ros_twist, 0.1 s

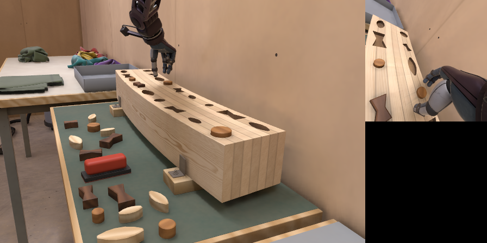R 555 -152 950, 3 0 -100, 98 21 3, 49, tips 12 9 104, 20 70 105, 5 70 105, -8 35 50, -18 33 46. Base. Camera -178 -921 1126, 70 64 -31, 68 -73 1

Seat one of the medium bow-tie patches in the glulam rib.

twist: {linear: {x: -0.164, y: 0.061, z: 0.046}, angular: {x: -0.03, y: 0.02, z: 0.66}}
gripper: {position: 0.050}
thumb: {thumb_x: 0.000, thumb_y: 0.000, thumb_z: 0.000}
index: {index_x: 0.000, index_y: 0.000, index_z: 0.000}
middle: {middle_x: 0.000, middle_y: 0.000, middle_z: 0.000}
ring: {ring_x: 0.000, ring_y: 0.000, ring_z: 0.000}
little: {little_x: 0.002, little_y: 0.005, little_z: 0.012}
cmd_vel: {linear: {x: 0.000, y: 0.000}, angular: {z: 0.00}}
